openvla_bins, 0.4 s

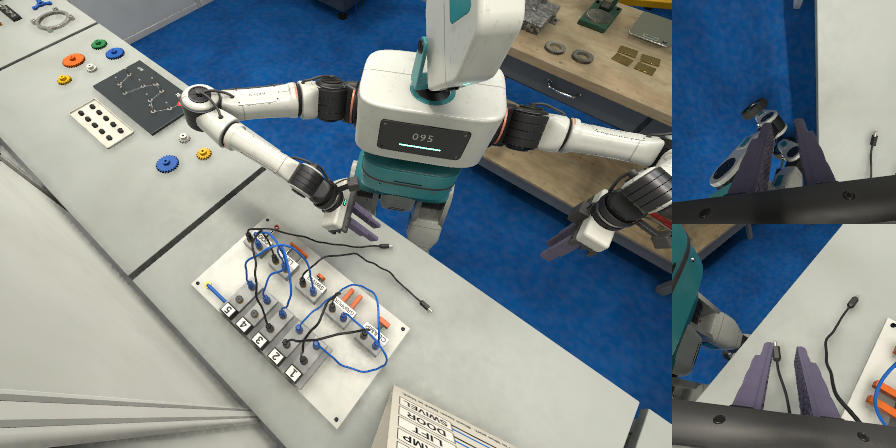R 101 19 908, 64 44 62, -23 89 -40, 27. L 500 59 785, -7 44 89, -60 70 -39, 27. Base. Camera 1767, 0 -49 -87

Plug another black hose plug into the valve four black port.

152 142 169 111 117 95 55 128 128 128 128 128 128 55 128 128 128
